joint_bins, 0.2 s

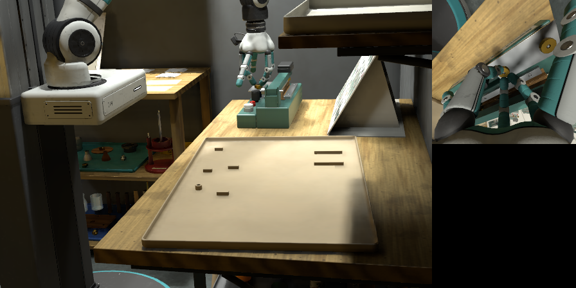R joints -49 34 93 0 53 49, 442 438 92, 1 1 -100, 100 0 1, 12, tips 0 -14 147, 113 -37 129, 9 12 147, -8 11 146, -113 -37 129. Torso joints 563. Base. Camera 762 -1355 438, -24 93 -29, 97 23 -6

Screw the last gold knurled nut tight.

128 129 127 129 129 209 19 128 128 128 128 128 128 128 128 128 128 128 128 128 128 128 128 128 128 128
